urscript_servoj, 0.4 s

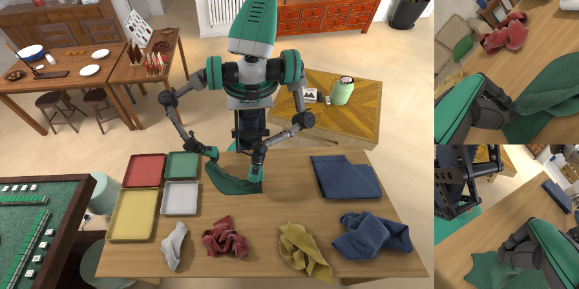R joints 37 69 -48 106 105 -74 -81, 367 -248 75, 0 -2 -100, -25 97 -2, 0, tips 16 40 126, 22 52 126, 3 50 127, -12 47 122, -28 49 109. L joints 49 15 -61 88 20 -72 45, 535 -33 60, -1 0 -100, -97 26 1, 1, tips 15 -37 126, 21 -52 126, 4 -52 126, -13 -47 122, -27 -49 109. Torso joints 282. Base. Camera 1068 -118 1108, -61 -8 -79, -1 100 -9
servoj([0.6399, 1.2087, -0.8305, 1.8571, 1.8315, -1.2906, -1.4160]) # right
rq_move(255) # right
set_thumb([0.016, 0.040, 0.126]) # right
set_index([0.022, 0.052, 0.126]) # right
set_middle([0.003, 0.050, 0.127]) # right
set_ring([-0.012, 0.047, 0.122]) # right
set_little([-0.028, 0.049, 0.109]) # right
servoj([0.8610, 0.2668, -1.0630, 1.5386, 0.3572, -1.2543, 0.7791]) # left
rq_move(254) # left
set_thumb([0.015, -0.037, 0.126]) # left
set_index([0.021, -0.052, 0.126]) # left
set_middle([0.004, -0.052, 0.126]) # left
set_ring([-0.013, -0.047, 0.122]) # left
set_little([-0.027, -0.049, 0.109]) # left
set_torso([0.282])
set_base([0.000, 0.000, 0.0000])

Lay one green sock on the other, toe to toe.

servoj([0.6442, 1.2148, -0.8248, 1.8644, 1.8375, -1.2973, -1.4100]) # right
set_thumb([0.018, 0.069, 0.115]) # right
set_index([0.020, 0.037, 0.120]) # right
set_middle([0.004, 0.041, 0.123]) # right
servoj([0.8786, 0.2824, -1.0394, 1.5829, 0.3854, -1.3035, 0.7651]) # left
rq_move(255) # left
set_thumb([0.017, -0.064, 0.115]) # left
set_index([0.020, -0.038, 0.120]) # left
set_middle([0.005, -0.045, 0.122]) # left
set_ring([-0.013, -0.048, 0.122]) # left
set_little([-0.028, -0.050, 0.109]) # left
set_base([0.000, 0.000, -0.0001])
